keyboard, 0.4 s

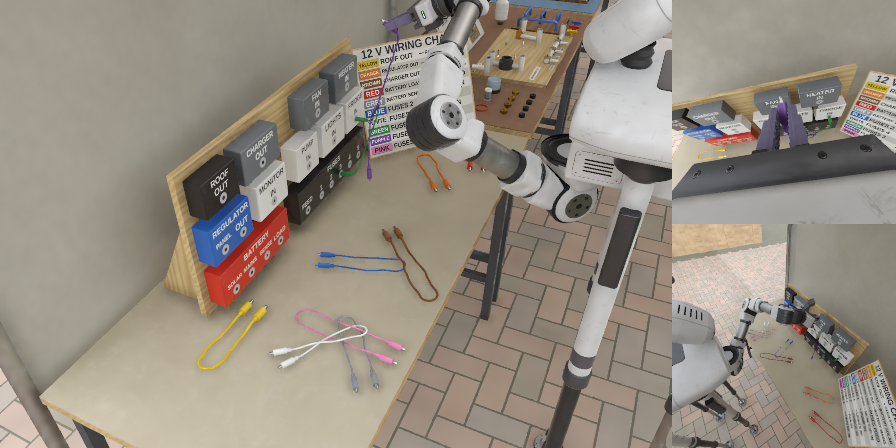R 109 504 1414, -80 47 38, 43 0 90, 12. Base. Camera 1051, -3 61 79, 100 4 0

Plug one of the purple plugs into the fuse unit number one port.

> a5 r2 s9 q1 x12
